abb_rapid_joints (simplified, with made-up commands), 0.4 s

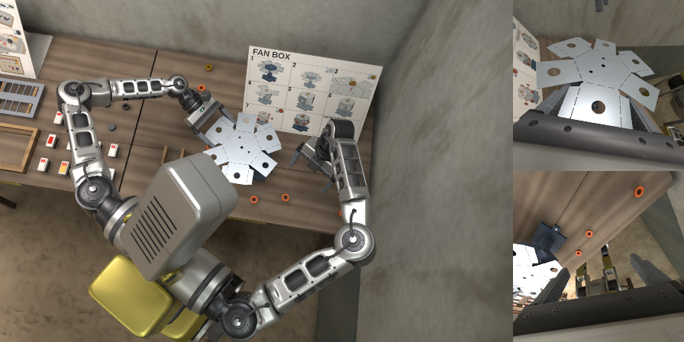R joints 108 25 -111 72 -55 96 48, 468 -140 223, -34 3 -94, -9 -100 0, 110. L joints 84 62 -105 95 -26 52 -94, 438 157 150, -1 -88 -48, -100 1 1, 96. Torso joints 438. Base. Camera 54 -214 1353, 28 17 -95, 61 -79 4
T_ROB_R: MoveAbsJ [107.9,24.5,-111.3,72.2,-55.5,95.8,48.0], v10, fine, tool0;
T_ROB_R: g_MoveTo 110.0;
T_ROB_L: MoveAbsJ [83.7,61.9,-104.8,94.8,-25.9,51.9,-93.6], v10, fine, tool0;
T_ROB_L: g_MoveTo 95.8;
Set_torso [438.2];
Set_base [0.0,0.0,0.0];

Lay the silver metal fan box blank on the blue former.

T_ROB_L: MoveAbsJ [82.6,55.8,-103.6,91.3,-25.5,49.6,-92.3], v100, fine, tool0;
T_ROB_L: g_MoveTo 80.0;
Set_base [-0.2,-0.1,0.0];
